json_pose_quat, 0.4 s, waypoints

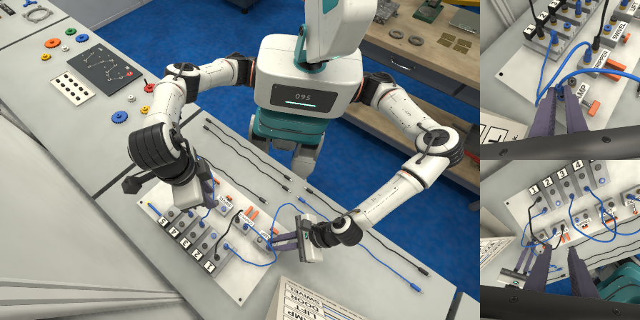R 544 -205 1206, -9 20 -98, -90 -44 0, 28. L 572 -13 940, 13 -63 -77, -98 -19 -1, 15. Base. Camera 737 -93 1767, -48 -9 -87, -19 98 0
{"right": {"position": [0.544, -0.205, 1.206], "rotation": [0.059, -0.843, 0.527, 0.092], "gripper": 0.028}, "left": {"position": [0.572, -0.013, 0.940], "rotation": [0.215, 0.725, -0.598, 0.265], "gripper": 0.015}, "base": [0.000, 0.000, 0.000]}

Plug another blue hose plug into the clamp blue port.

{"left": {"position": [0.572, -0.012, 0.939], "rotation": [0.215, 0.724, -0.600, 0.265], "gripper": 0.000}}
